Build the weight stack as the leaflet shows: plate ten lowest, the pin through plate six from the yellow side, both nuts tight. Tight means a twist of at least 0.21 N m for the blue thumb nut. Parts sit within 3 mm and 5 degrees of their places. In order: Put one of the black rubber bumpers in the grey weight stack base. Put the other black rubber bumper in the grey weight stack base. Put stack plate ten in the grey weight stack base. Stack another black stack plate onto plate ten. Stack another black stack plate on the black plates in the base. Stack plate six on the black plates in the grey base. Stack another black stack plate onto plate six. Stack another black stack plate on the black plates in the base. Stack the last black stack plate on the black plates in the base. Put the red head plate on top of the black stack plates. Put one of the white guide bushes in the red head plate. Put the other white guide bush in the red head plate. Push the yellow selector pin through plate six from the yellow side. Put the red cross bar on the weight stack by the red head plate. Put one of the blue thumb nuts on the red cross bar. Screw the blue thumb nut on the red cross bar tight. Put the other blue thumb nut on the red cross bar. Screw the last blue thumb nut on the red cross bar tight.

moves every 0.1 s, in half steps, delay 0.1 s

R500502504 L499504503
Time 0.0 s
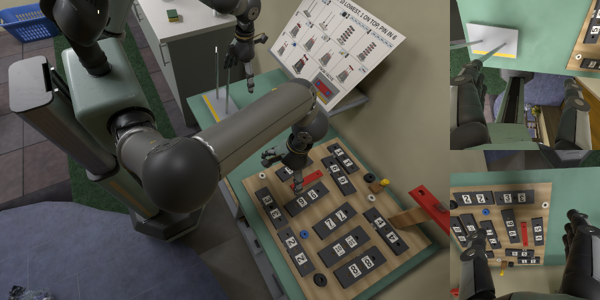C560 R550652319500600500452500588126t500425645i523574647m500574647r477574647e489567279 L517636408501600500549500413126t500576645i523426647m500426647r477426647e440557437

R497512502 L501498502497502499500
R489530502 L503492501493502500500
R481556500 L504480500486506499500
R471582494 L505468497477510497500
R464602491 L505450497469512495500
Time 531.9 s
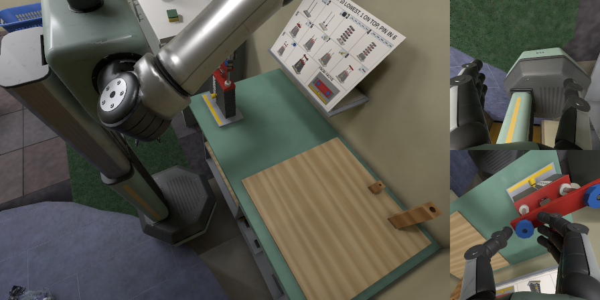C560 R507637431500600502472498596041t500470645i523528647m500529647r477528647e525541362 L372808442490598482597514520126t500576645i523426647m500426647r477426647e392663452

R504504500500384500500
R502502499500384500500
R502502499500384500500e472466500
R503504498499384503500
R504504500499384503500e467464503
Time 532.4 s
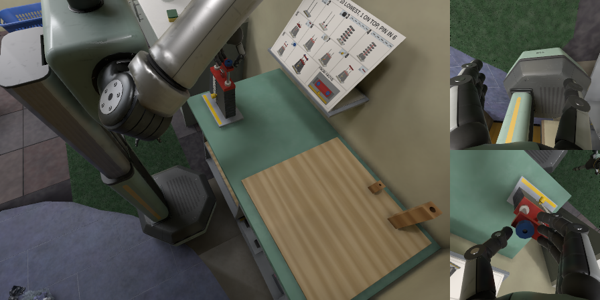C560 R507637431499600501402498520041t500470645i523528647m500529647r477528647e518533363 L372808443490598482597514520126t500576645i523426647m500426647r477426647e392663452

R504502500500384500500
R502502499502384499500
R502504499501384502500
R504504500501386502500e458468504
R504504500500384500500
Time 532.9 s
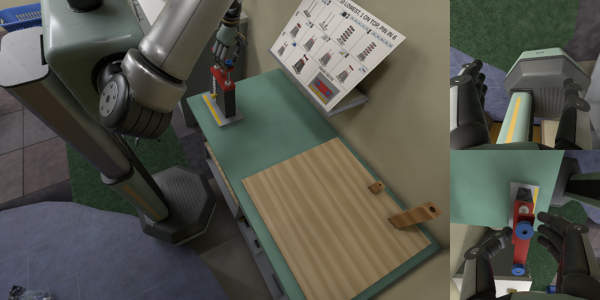C560 R507637431499600498436498423041t500470645i523528647m500529647r477528647e509526365 L372808443490598482597514520126t500576645i523426647m500426647r477426647e392663452

R503502498500382500500e467478503
R502502499501384502500e489490497
R504502500501384502500e499494494
R504504500501384502500e494492494
R503504498501382502500e496492493
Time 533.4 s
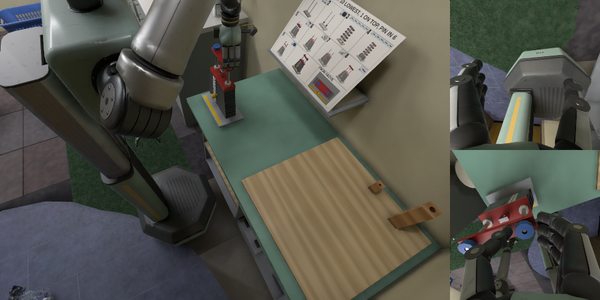C560 R507637431501600498538498408041t500470645i523528647m500529647r477528647e505524366 L372808443490598482597514520126t500576645i523426647m500426647r477426647e392663452

R502502499500384500500e498492492
R503502501500384500500e494490494
R503502498501384502500t500502500i500498500m500497500r500498500e495490491
R503502498501384502500t500505500i500495500m500494500r500495500
R503502498500392500500t500505500i500495500
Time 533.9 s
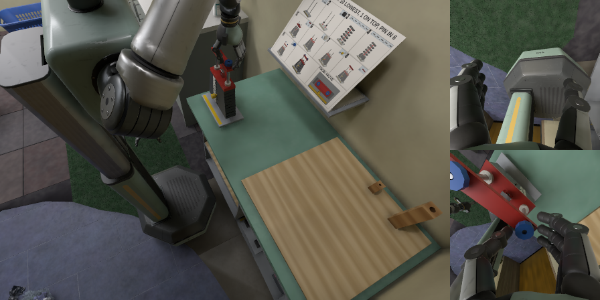C560 R507637431502600500600498491039t500471645i523527647m500527647r477527647e504523365 L372808443490598482597514520126t500576645i523426647m500426647r477426647e392663452

R502504499500432500500t500505500i500495500m500494500r500495500e485486498
R503504501501476502500t500505500i500495500m500495500r500495500
Rt500502500i500499500m500499499r500499500e511500491
R504502500500508500500t500503499i500499500m500497499e514502492
R503502501500548500500t500507497i500498499m500496498r500498499
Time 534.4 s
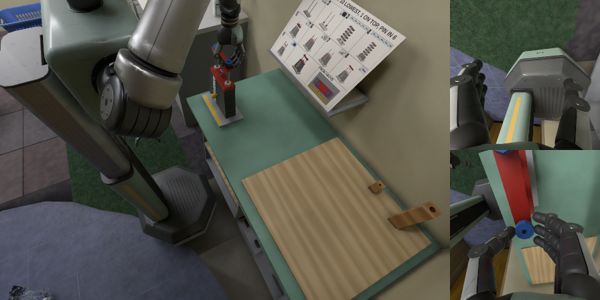C560 R507637431502600501595498532029t500476645i523521647m500522647r477521647e504523365 L372808443490598482597514520126t500576645i523426647m500426647r477426647e393663452

R503502501500592500500t500511496i500496498m500494498r500496498
R504502500500614500500
R505502501499618498500t500510497i500497499m500493498r500497499
R505502501499616498500m500492498
R506500499500618500500t500511497i500497500m500491498r500498500
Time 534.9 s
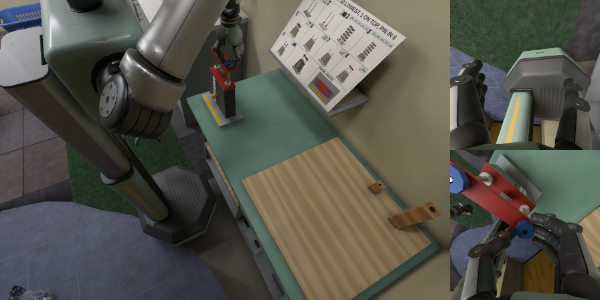C560 R507637431502600499584498446027t500478644i523517645m500522647r477518645e513529365 L372808443490598482597514520126t500576645i523426647m500426647r477426647e393663451

R506500499500618500500r500498500
R506502499500618500500m500490498r500498500
R506502499499618498500t500512496i500498500r500498500e520520495
R506500499500616500500t500511496
R505500497500618500500t500510497
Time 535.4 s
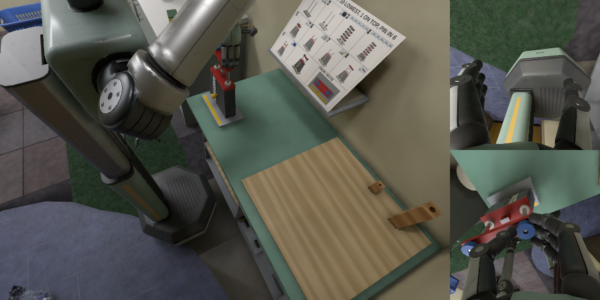C560 R507637431500600498491498400027t500479644i523514645m500523647r477515645e520537364 L372808443490598482597514520126t500576645i523426647m500426647r477426647e392663452

R505500497500618500500t500508497i500501500r500501500e516514492
R503500498500616500500t500507498r500501501
R503500498500616500500t500506498i500502501m500492498r500502501
R503500498500618500500m500491498e516520492
R503500498500618500500t500506498e510512494
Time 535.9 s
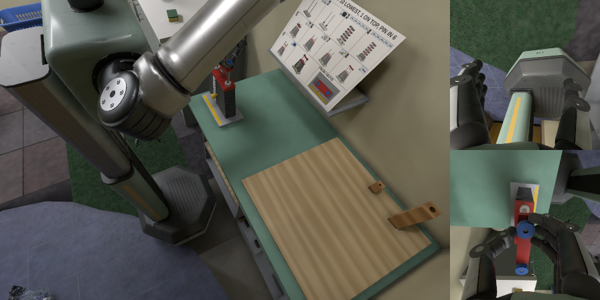C560 R507637431498600500408498462027t500478645i523515645m500523647r477516645e526544363 L372808443490598482597514520126t500576645i523426647m500426647r477426647e392663452

R502500499500618500500t500505499i500501500m500493498r500501500e506504494
R502500499500618500500i500501500e500492496
R502500499500616500500t500504499r500501500e500494496
R503502501500618500500i500501500e498490497
R503502501501618502500r500501500e500494496
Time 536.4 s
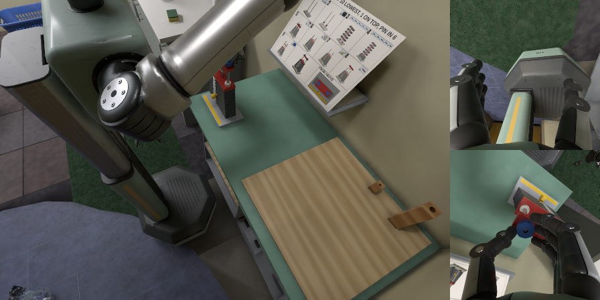C560 R507637431499600501424498565028t500478645i523517646m500523648r477517646e527545362 L372808443490598482597514520126t500576645i523426647m500426647r477426647e392663452

R503500501500616500500i500501500e497490495
R503502501500618500500e495490499
R503502501500618500500t500506498m500493498e495488499
R503500501501618502500
R503500501501610502500t500505498i500499500m500495498e501504502
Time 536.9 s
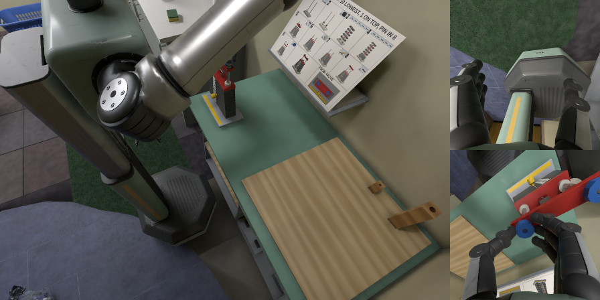C560 R507637430501600502523498597028t500477645i523517646m500522647r477518646e528546362 L372808443490598482597514520126t500576645i523426647m500426647r477426647e392663452

R503502501500568500500t500502500i500499500m500498500
R503502501500526500500t500499500i500501500m500501500
Rr500501500
R503502501t500499500i500502500m500501500r500502500
Ri500502500m500502500
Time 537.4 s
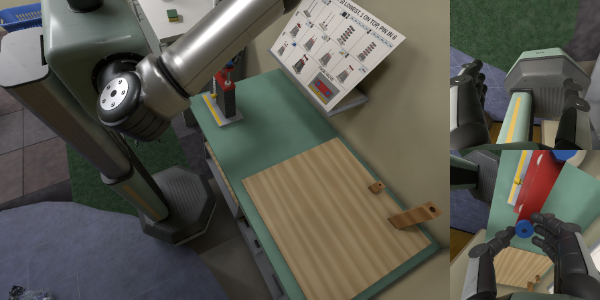C560 R507637431501600502561498579031t500475646i523518646m500523647r477519646e528546362 L372808443490598482597514520126t500576645i523426647m500426647r477426647e392663452

Rt500497500i500504500m500504500r500504500
Rt500494499i500508500m500506499r500507500
Rt500494499r500507501
Rt500497500i500506501m500502500
Rr500503501
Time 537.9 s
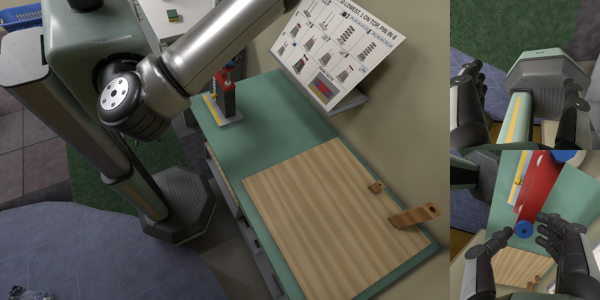C560 R507637431501600502561498579042t500469645i523527646m500529647r477526646e528546362 L372808443490598482597514520126t500576645i523426647m500426647r477426647e392663452

Rt500501500r500502500
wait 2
R504504500500452500500m500500499e491478496
R504504500500402500500
R503502498500384500500
R502502499500384500500e481466495
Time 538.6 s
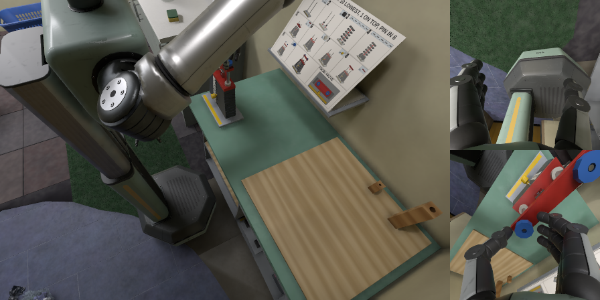C560 R507637431500600502509498600041t500470645i523527647m500528646r477528646e526543362 L372808443490598482597514520126t500576645i523426647m500426647r477426647e393663451

R504502500500382500500
R504502500500382500500e476464496
R504504500501382502500
R502504499499384503500e472464500
R502504499500382500500
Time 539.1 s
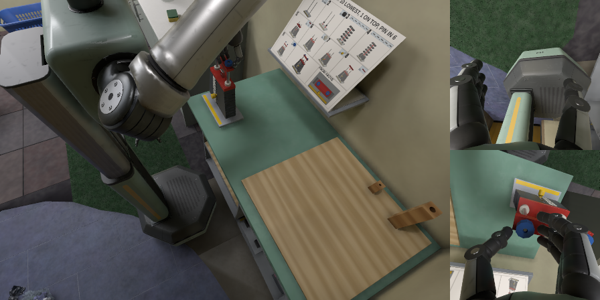C560 R507637431498600501415498553041t500470645i523527647m500528646r477528646e520535362 L373808443490598482597514520126t500576645i523426647m500426647r477426647e392663452

R504502500500382500500
R503502498500384500500e464466503
R504504500501382502500
R503504501501382502500
R503504501500382500500e457468507
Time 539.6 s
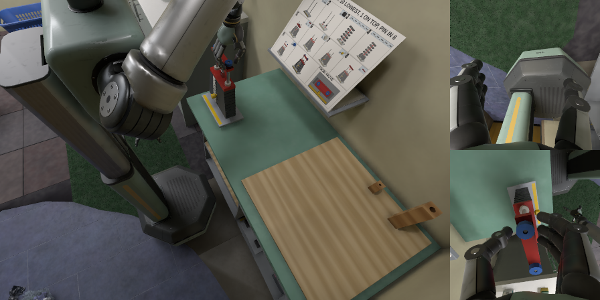C560 R507637431498600499414498448041t500470645i523527647m500528646r477528646e511528364 L372808443490598482597514520126t500576645i523426647m500426647r477426647e392663452

R503502498500384500500
R503502498501382502500
R503502498501382502500e475482501
R503504498500384500500e487490498
R504504500500384500500e495494496
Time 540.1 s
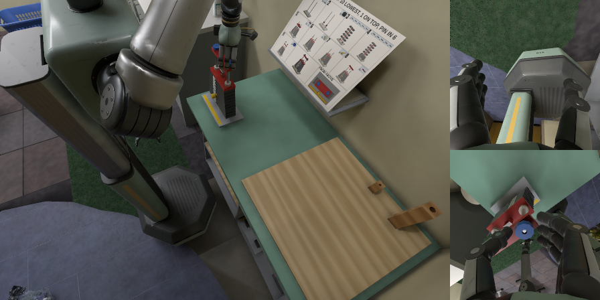C560 R507637431501600498507498400041t500470645i523527647m500528646r477528646e504524366 L372808443490598482597514520126t500576645i523426647m500426647r477426647e392663452

R503502501501384502500e499494494
R503502501501382502500e494490494
R503504498501384502500e493490492
R503504498500382500500e498492492
R503502498500382500500t500502500i500498500m500499500r500499500
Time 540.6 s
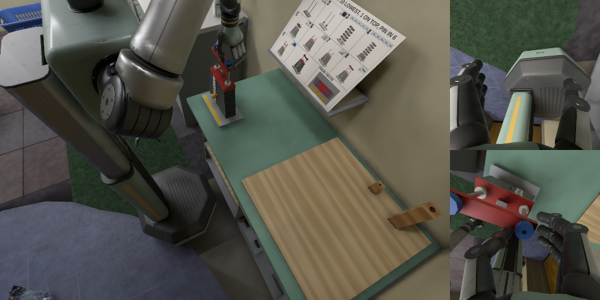C560 R507637431502600499592498461041t500470645i523527647m500528646r477528646e504523366 L372808443490598482597514520126t500576645i523426647m500426647r477426647e392663452

R502502499501384502500t500505500i500495500m500496500r500495500e493488492
R502502499501392502500t500505500i500495500
R504504500500432500500t500505500i500495500m500496500r500495500e494492494
R504504500500474500500t500505500i500495500m500496500r500495500
Rt500505500m500496500r500496500e509500492
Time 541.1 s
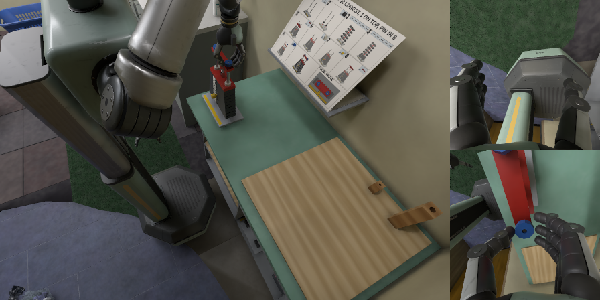C560 R507637431502600501594498533031t500475645i523521647m500524646r477522646e503522366 L372808443490598482597514520126t500576645i523426647m500426647r477426647e392663452

R504502500500508500500t500501500m500496500
R504502500500550500500t500504499m500499500r500499500
R504502500500592500500t500508497i500497499m500497499r500498499
R503502501500614500500t500513495i500495498m500495498r500496498
R504502502500616500500t500512496
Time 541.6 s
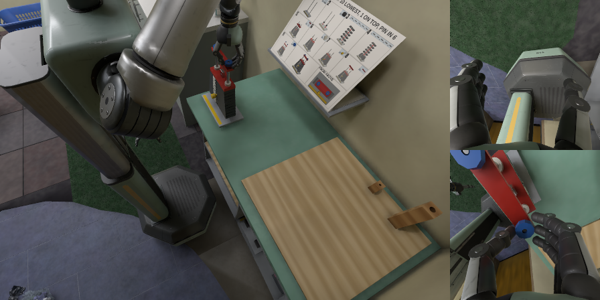C560 R507637431502600500597498477028t500477645i523517646m500523646r477518646e509526365 L372808443490598482597514520126t500576645i523426647m500426647r477426647e393663452

R505500501500616500500i500496499m500494498r500497499
R507500500499618498500m500492498r500498500
R507500500499618498500
R509500499500618500500
R508500498500618500500
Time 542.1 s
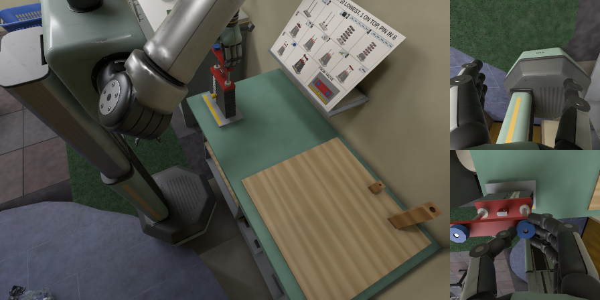C560 R507637431500600498524498403027t500479645i523513645m500523646r477515645e518534365 L372808443490598482597514520126t500576645i523426647m500426647r477426647e392663452

R508500498500618500500t500509497m500492498
R505500497499616498500t500508498i500501501r500501501
R505498497499618498500t500507498m500493499e512510493
R505498497500618500500i500501500
R503500498500618500500t500506498i500501500r500501500
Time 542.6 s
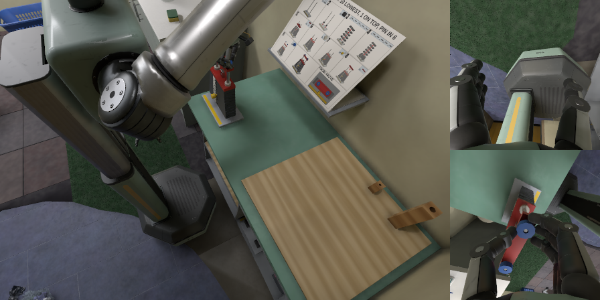C560 R507637431498600499425498434028t500478645i523514646m500523647r477516646e524542363 L372808443490598482597514520126t500576645i523426647m500426647r477426647e392663452

R503500498500618500500t500505498m500495498e516518492
R503500498500618500500t500504499i500502500r500501500e508504493
R503500498500616500500r500501500e505498492
R502500499500618500500m500494498e506502494
R502500499500618500500t500505498e501496495
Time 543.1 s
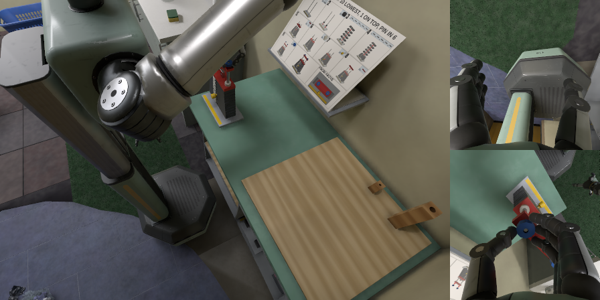C560 R507637431498600501407498536028t500478645i523516645m500523647r477517646e527546362 L372808443490598482597514520126t500576645i523426647m500426647r477426647e393663452

R502500499500618500500t500506498i500499500e497490495
R502500499500616500500t500507498m500494498r500499500e497490495
R502500499500618500500m500493498e498492497
R501500502501616502500e496492498
R501500502501618502500e495490499
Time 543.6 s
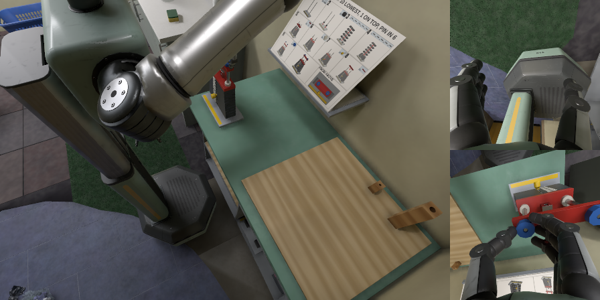C560 R507637430500600502490498599028t500478645i523515645m500523647r477517646e527545362 L372808442490598482597514520126t500576645i523426647m500426647r477426647e392663452

R501500502500618500500m500494499
R501500502500610500500t500505498m500496499e495494503
R502500503500568500500t500502500m500499500
R504500502500524500500t500499500m500501500e492484498
Ri500501500r500501500
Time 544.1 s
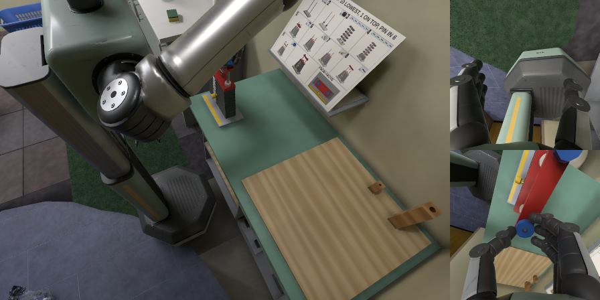C560 R507637430502600501560498580030t500476646i523515645m500523647r477516646e527545362 L372808442490598482597514520126t500576645i523426647m500426647r477426647e392663452

Ri500502500m500501500r500502500
Rt500500499m500502500
Rt500498499i500504500m500504500r500504500
Rt500494499i500510500m500507499r500509500
Rt500494499i500510501m500505500r500509501
Rt500496500m500502500
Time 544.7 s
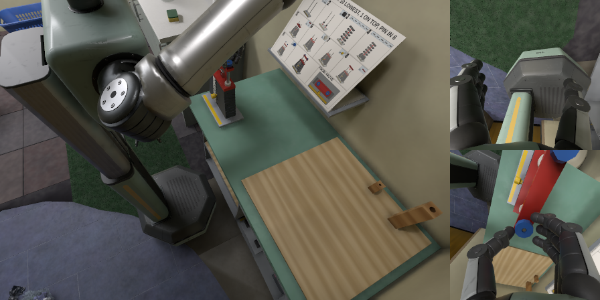C560 R507637431502600502559498580039t500472645i523522646m500528646r477523646e526544362 L372808443490598482597514520126t500576645i523426647m500426647r477426647e392663453

Rt500499500i500504501m500499500
hold
Rt500501500r500501500
Ri500501500
hold
R502504499500494500500
R502504499500454500500
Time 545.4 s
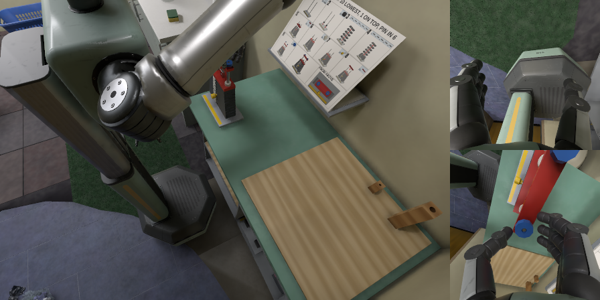C560 R507637431502600502558498581041t500470645i523528647m500528646r477528647e526544362 L372808443490598482597514520126t500576645i523426647m500426647r477426647e392663452

R504504500501412502500e489474493
R504502500501392502500
R503502498500386500500
R502504499500388500500e480466498
R502504499500388500500
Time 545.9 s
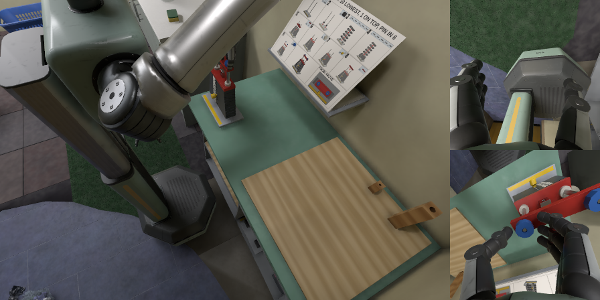C560 R507637431500600502468498595041t500470645i523528647m500528646r477528647e523538362 L372808443490598482597514520126t500576645i523426647m500426647r477426647e392663452

R504502500500388500500
R504504500500386500500e471466499
R504504500499388503500
R502502499499388503500
R503502501501390502500e464466503
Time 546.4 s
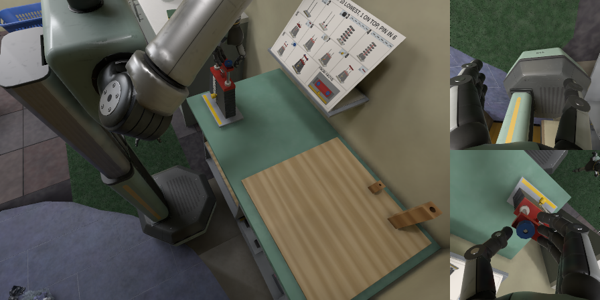C560 R507637431498600500402498519041t500470645i523528647m500528646r477528647e517532363 L372808443490598482597514520126t500576645i523426647m500426647r477426647e392663452

R503504498500388500500
R503502498500386500500
R503502501501388502500
R504504500501388502500e476480503
R504504500501388502500e490490499
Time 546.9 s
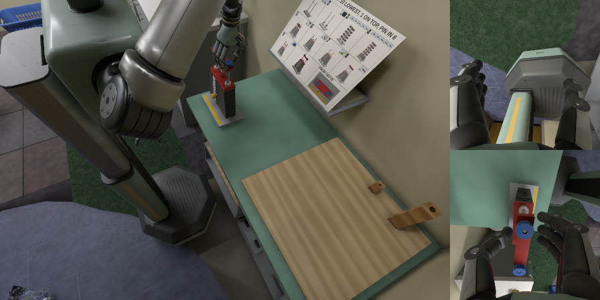C560 R507637431499600498434498425041t500470645i523528647m500528646r477528647e508526365 L372808443490598482597514520126t500576645i523426647m500426647r477426647e392663452

R502502499501388502500e495494496
R503502501501388502500e491490496
R503502501502386499500e493490497
R502504499502388499500e497492495
R503504498501388502500e492490495
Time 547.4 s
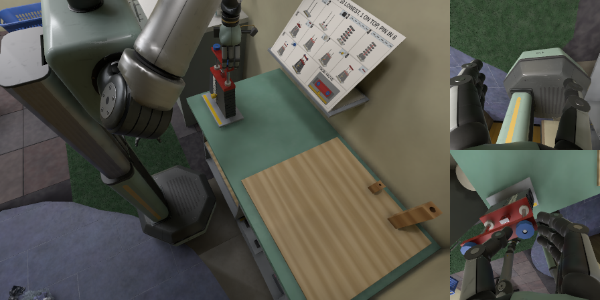C560 R507637431501600498533498406041t500470645i523528647m500528646r477528647e507525366 L372808443490598482597514520126t500576645i523426647m500426647r477426647e393663452

R503502498499388503500e494490494
R503502498500390500500e499494494
R504504500500388500500t500502500i500498500m500499500r500498500e498492492
R504502500501386502500t500505500i500495500m500495500r500495500e495490491
R502502499501394502500
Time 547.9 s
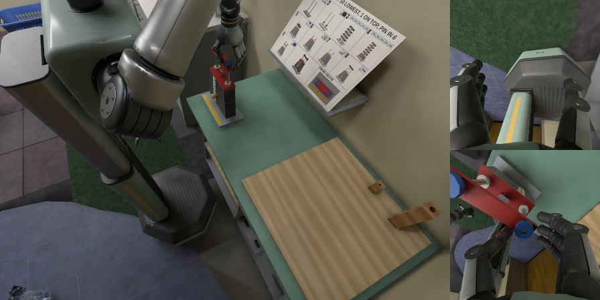C560 R507637431502600499598498482038t500472645i523526647m500527646r477526647e507525365 L372808443490598482597514520126t500576645i523426647m500426647r477426647e392663452

R502504499500434500500t500505500i500495500m500495500r500495500
R503504498500476500500t500505500i500495500m500495500r500495500
R504502500t500505500m500495500
R504502500500508500500t500503499i500499500m500499500r500499500
R504502500500548500500t500507497i500498499m500497499r500498499
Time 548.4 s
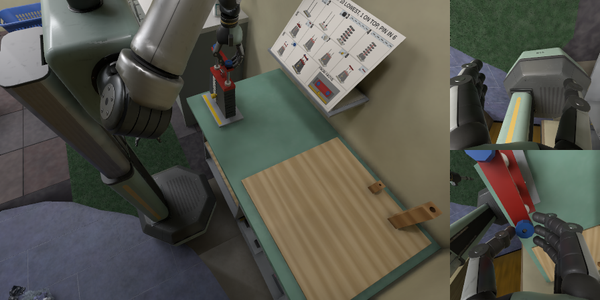C560 R507637431502600500600498509029t500476645i523520647m500522647r477520646e505524365 L372808443490598482597514520126t500576645i523426647m500426647r477426647e392663452

R504502500500590500500t500512495i500496498m500495498r500496498
R505502501500608500500
R505502501500612500500t500512496i500495499m500493498r500496499
R507500500499612498500t500511497
R507500500499614498500i500498500m500492498
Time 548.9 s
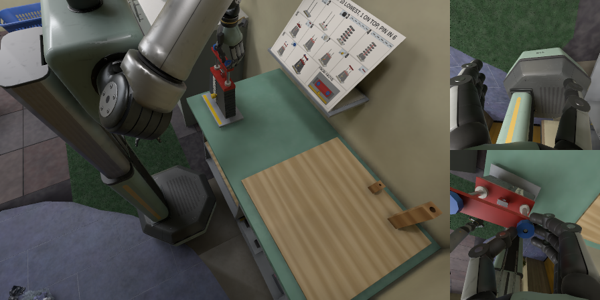C560 R506637431501600498566498425026t500479644i523515645m500522646r477515645e513530365 L372808443490598482597514520126t500576645i523426647m500426647r477426647e392663452

R507500500500612500500r500499500
R508500498500612500500i500499500m500491498r500499500
R508500498499612498500
R507500496499614498500t500509497i500500501e521518492
R505500497500614500500t500507498m500492498r500501501e520518490
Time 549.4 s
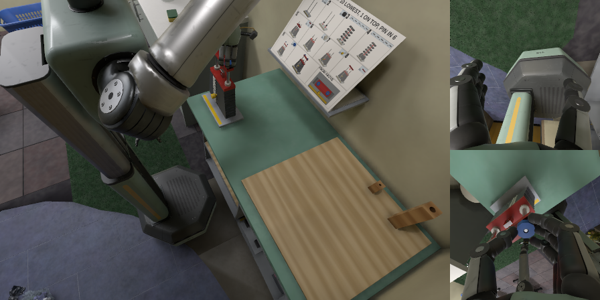C560 R507637431499600498468498405026t500479644i523514645m500523647r477514645e521538364 L372808443490598482597514520126t500576645i523426647m500426647r477426647e392663452

R505500497500614500500i500502501e515512491
R505500497500612500500t500505499m500494498r500502501
R503500498500612500500i500502500
R503500498500614500500t500504499i500502500m500495498e516518492
R503502498500614500500t500503499r500502500e509508495
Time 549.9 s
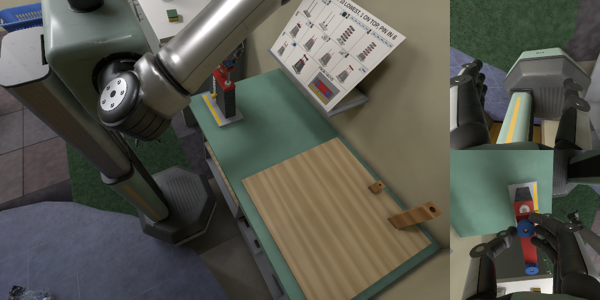C560 R507637431498600500402498482027t500479645i523516646m500523647r477516646e526544363 L372808443490598482597514520126t500576645i523426647m500426647r477426647e392663452

R502502499500610500500e501496495
R502500499500612500500t500502499i500501500m500494498e501494495
R502500499500612500500t500504499e499492494
R502502499498614501500t500506498i500499500m500493498r500499500e500494496
R502502499499614503500t500508498r500498500e497490495
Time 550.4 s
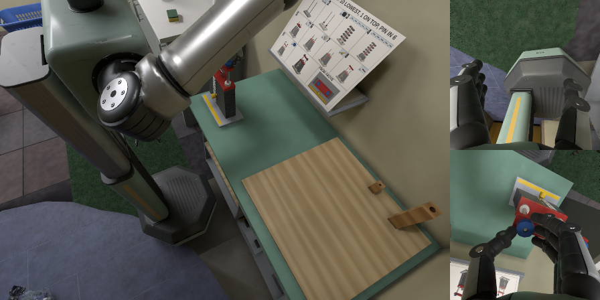C560 R507637431499600501434498575027t500478645i523517646m500523646r477517646e527545362 L372808443490598482597514520126t500576645i523426647m500426647r477426647e392663452

R502502499500614500500e500494496
R499502498500612500500e496492498
R496502500501612502500t500507498e496492500
R498502501500612500500t500506498m500495499r500501500
R499502503500606500500t500504499m500496499
